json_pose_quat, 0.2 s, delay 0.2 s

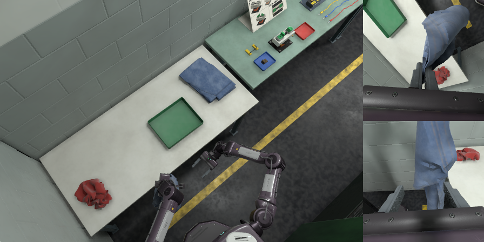R 493 -202 327, -4 91 -42, 100 4 1, 77. L 543 33 571, 34 -9 -94, -67 67 -31, 4. Base. Camera 269 147 2206, 27 -24 -93, -64 -77 1
{"right": {"position": [0.493, -0.202, 0.327], "rotation": [0.389, -0.581, -0.609, -0.375], "gripper": 0.077}, "left": {"position": [0.543, 0.033, 0.571], "rotation": [0.142, -0.391, 0.903, -0.110], "gripper": 0.004}, "base": [0.000, 0.000, 0.000]}

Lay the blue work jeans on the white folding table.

{"right": {"position": [0.480, -0.198, 0.322], "rotation": [0.392, -0.577, -0.612, -0.373]}, "left": {"position": [0.545, 0.030, 0.573], "rotation": [0.156, -0.286, 0.941, -0.094], "gripper": 0.006}}
